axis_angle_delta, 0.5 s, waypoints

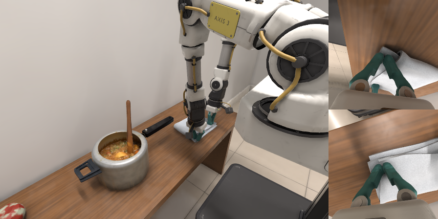R 352 -129 25, 0 16 -99, 0 99 16, 0. L 343 7 19, 0 -21 -98, 100 0 0, 1. Camera 54 533 488, 59 -64 -49, -74 -67 -1

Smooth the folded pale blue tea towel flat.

right position: 0.2 0.5 1.3; rotation: 0.99 -0.16 -0.02 0.7
left position: 0.0 0.0 -0.1; rotation: 0.69 0.41 0.60 0.1; gripper: 0.5
